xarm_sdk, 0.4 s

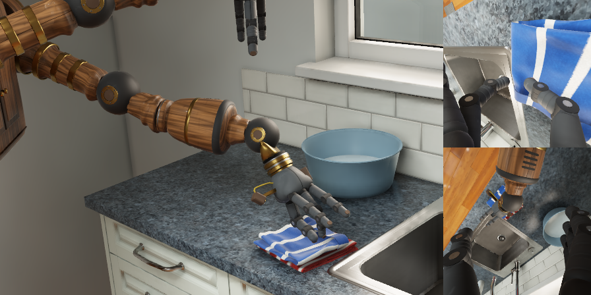R 686 31 445, 0 0 -100, 0 100 0, 126, tips 0 -75 145, 23 74 147, 0 74 147, -23 74 147. L 793 -88 58, 42 -43 -80, -39 71 -59, 20, tips 0 19 145, 23 -97 134, 0 -18 147, -23 -98 133. Camera 682 -1374 718, -5 94 -34, 100 3 -8
right.set_servo_cartesian([686.3, 30.6, 445.2, 180.0, 0.0, -180.0])
right.set_gripper_position(850)
right.move_thumb(0.0, -75.3, 145.1)
right.move_index(23.0, 73.6, 146.7)
right.move_middle(0.0, 73.6, 146.7)
right.move_ring(-23.0, 73.6, 146.7)
left.set_servo_cartesian([792.9, -87.8, 58.4, -143.6, 7.7, -145.5])
left.set_gripper_position(133)
left.move_thumb(0.0, 19.0, 145.2)
left.move_index(23.0, -96.7, 134.2)
left.move_middle(0.0, -18.3, 146.6)
left.move_ring(-23.0, -98.3, 132.9)

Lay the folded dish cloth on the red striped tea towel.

right.set_servo_cartesian([686.1, 30.8, 445.2, 180.0, 0.0, -180.0])
left.set_servo_cartesian([801.8, -98.9, 75.9, -139.1, 8.4, -144.9])
left.set_gripper_position(166)
left.move_thumb(0.0, 22.0, 145.2)
left.move_index(23.0, -102.3, 128.8)
left.move_middle(0.0, -20.7, 146.8)
left.move_ring(-23.0, -102.0, 129.5)
